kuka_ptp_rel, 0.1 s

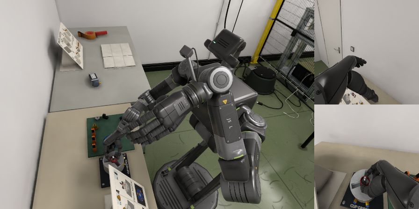R joints 35 24 -40 108 20 -75 78, 520 -55 916, 14 54 -83, 95 -32 -4, 16, tips 15 26 124, 16 69 125, 6 45 63, -10 43 56, -22 42 51. L joints 103 36 -40 104 50 -107 97, 498 189 1419, 60 -48 -64, -73 -66 -20, 96, tips 15 12 123, 21 -106 124, 4 -106 125, -13 -107 122, -28 -104 102. Torso joints 324. Base. Camera 653 534 1818, -38 -63 -67, -89 46 7

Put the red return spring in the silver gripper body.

R: GRIP(17.0)
